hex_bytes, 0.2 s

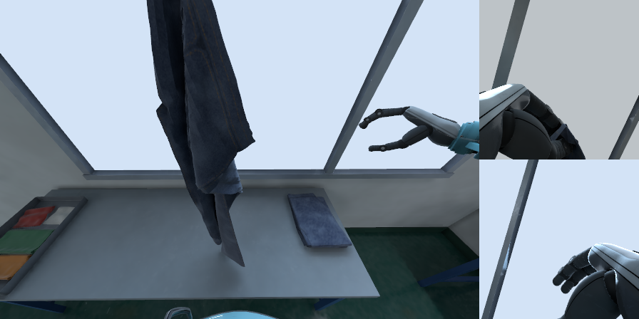R 343 221 361, -65 67 36, -14 -57 81, 51, tips 15 14 124, 21 80 126, 4 80 126. L -92 -117 369, 89 42 20, 14 17 -98, 0, tips 15 -42 122, 19 -56 125, 4 -56 124. Base. Head 0 40. Camera 1014, 0 64 77, 100 0 0

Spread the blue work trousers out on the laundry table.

800800800800800800771800800800800800800800800800800800800800800800FFF800800800800800800800800800800800800800800
